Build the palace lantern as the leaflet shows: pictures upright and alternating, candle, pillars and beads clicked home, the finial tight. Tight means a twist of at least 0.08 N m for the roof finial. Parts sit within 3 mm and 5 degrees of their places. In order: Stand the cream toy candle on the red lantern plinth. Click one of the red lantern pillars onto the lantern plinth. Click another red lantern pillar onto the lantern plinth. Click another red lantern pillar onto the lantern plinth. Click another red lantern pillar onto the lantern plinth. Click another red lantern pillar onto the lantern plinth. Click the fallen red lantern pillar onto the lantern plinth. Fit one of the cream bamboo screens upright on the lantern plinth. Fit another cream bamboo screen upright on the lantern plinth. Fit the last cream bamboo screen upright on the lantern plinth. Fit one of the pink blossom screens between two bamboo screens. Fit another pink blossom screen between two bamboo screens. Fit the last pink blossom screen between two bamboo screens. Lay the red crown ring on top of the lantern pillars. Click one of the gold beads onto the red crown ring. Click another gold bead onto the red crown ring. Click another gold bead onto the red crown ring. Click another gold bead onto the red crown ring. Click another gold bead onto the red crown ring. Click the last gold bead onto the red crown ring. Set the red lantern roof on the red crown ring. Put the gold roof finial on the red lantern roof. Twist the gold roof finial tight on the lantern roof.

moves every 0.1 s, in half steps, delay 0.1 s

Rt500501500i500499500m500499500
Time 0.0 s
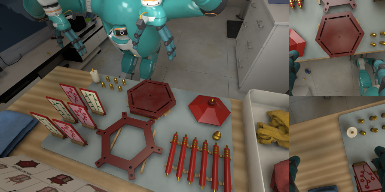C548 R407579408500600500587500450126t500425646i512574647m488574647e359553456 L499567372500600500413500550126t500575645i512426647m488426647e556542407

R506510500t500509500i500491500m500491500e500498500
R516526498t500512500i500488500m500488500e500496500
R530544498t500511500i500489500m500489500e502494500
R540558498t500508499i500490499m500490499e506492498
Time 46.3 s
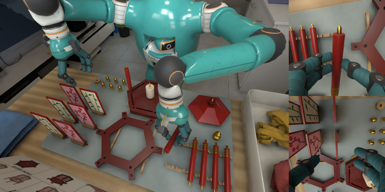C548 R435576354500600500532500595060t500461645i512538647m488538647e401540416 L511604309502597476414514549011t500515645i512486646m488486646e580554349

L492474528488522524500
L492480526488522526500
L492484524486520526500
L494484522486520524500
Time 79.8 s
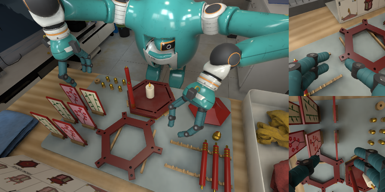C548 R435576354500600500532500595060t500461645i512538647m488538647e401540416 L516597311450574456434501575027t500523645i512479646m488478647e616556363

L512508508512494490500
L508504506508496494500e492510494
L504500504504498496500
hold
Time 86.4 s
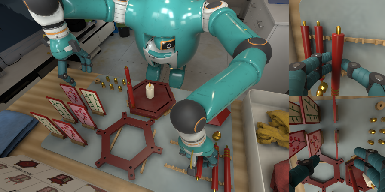C548 R435576354500600500532500595060t500461645i512538647m488538647e401538417 L532617295527596492411528535011t500514645i512486646m488486646e573560348

L485448550484520528500
L486452546484520526500
L488458542484520526500
L488466536484520528500
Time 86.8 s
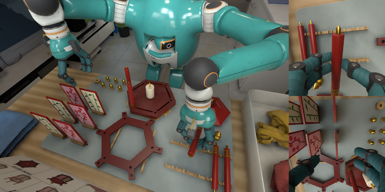C548 R435576354500600500532500595060t500461645i512538647m488538647e401538417 L528606305506597477413516546011t500514645i512486646m488486646e592556352

L490476532482520528500
L490480532482520528500
L492480532484520526500
L492480532484520526500
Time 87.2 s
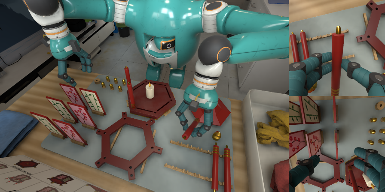C548 R435576354500600500532500595060t500461645i512538647m488538647e401538417 L525600312482592464418506557011t500514645i512486646m488486646e606554357

L492482532482522528500
L490484530482522528500
L490482530484520526500
L490482528484520526500
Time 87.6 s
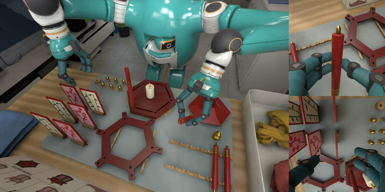C548 R435576354500600500532500595060t500461645i512538647m488538647e401538417 L523595319458580458428499569011t500514645i512486646m488486646e619554365

L492482528482520526500
L492484526484518524500
L494488522488516520500
L496492514492510514500
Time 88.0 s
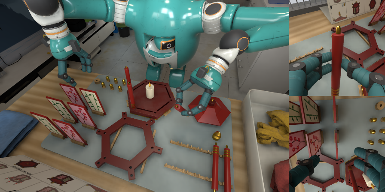C548 R435576354500600500532500595060t500461645i512538647m488538647e401538417 L521591325439566456439496579011t500514645i512486646m488486646e628552374

L498494506494506508500
L498498504
hold
hold
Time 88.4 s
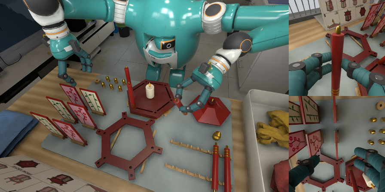C548 R435576354500600500532500595060t500461645i512538647m488538647e401538417 L520590327432559457444495582011t500514644i512486646m488486646e630551377

hold
L498500500500500502500
L494498500498502504500e498494500
L486498504496508506500
L476494508494512510500e494494496
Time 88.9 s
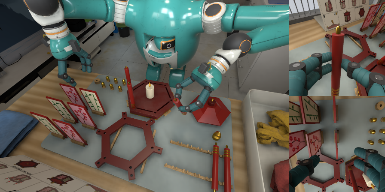C548 R435576354500600500532500595060t500461645i512538647m488538647e401538417 L519590327431558457444495583011t500514644i512486646m488486646e630551377

L468494514492516514500e494492496
L462488520490520518500e494490496
L462488528488524522500e494492496
L462486536488528524500e494490496
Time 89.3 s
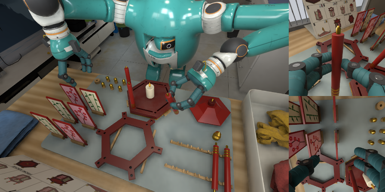C548 R435576354500600500532500595060t500461645i512538647m488538647e401538417 L511587331419546464457495590011t500514644i512486646m488486646e629549376

L466486542488530524500
L471484548488530524500e494490496
L477484552490530524500
L485484552492528522500e492486496
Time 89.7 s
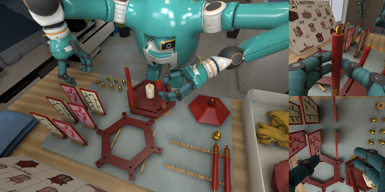C548 R435576354500600500532500595060t500461645i512538647m488538647e401539417 L504584341406528480478497598011t500514644i512486646m488486646e628547375

L493488548494526518500
L496488540494520516500
L498494532496516512500e496496498
L500494520498510508500
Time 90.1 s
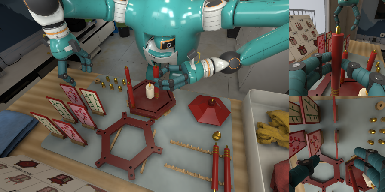C548 R435576354500600500532500595060t500461645i512538647m488538647e401538417 L503581350401516494494500600011t500514644i512486646m488486646e627546375

L500496508
hold
hold
L510502514500510500500
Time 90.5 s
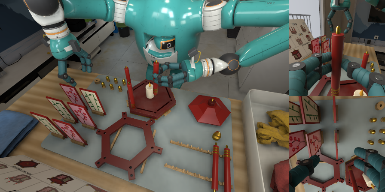C548 R435576354500600500532500595060t500461645i512538647m488538647e401538417 L502580353401512498498501600011t500514644i512486646m488486646e627545375

L520502530500518500500
L532502546500526500500
L535506562500534500500
L519512572500538500500
